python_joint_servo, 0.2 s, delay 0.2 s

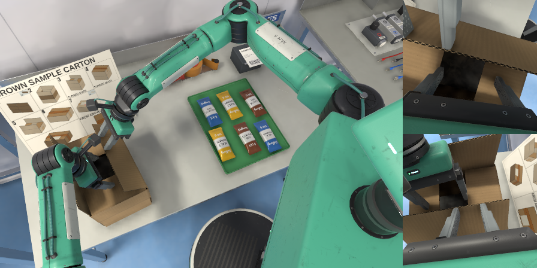R joints 83 37 -97 98 75 -44 14, 663 -66 261, 35 46 -81, 80 -60 0, 40. L joints 67 18 -73 72 87 -85 -72, 640 14 204, -20 -31 -93, -85 53 0, 99. Torso joints 782. Base. Camera 296 197 1051, 11 -45 -88, -92 -38 7
right.servo_j([1.455, 0.647, -1.700, 1.717, 1.306, -0.775, 0.236])
right.gripper.move(0.040)
left.servo_j([1.169, 0.309, -1.275, 1.257, 1.514, -1.482, -1.262])
left.gripper.move(0.099)
torso.move(0.782)
base.move(0.000, 0.000, 0.000)

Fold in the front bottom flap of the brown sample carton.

right.servo_j([1.406, 0.613, -1.713, 1.666, 1.268, -0.747, 0.233])
left.servo_j([1.166, 0.310, -1.276, 1.257, 1.512, -1.479, -1.261])
left.gripper.move(0.100)
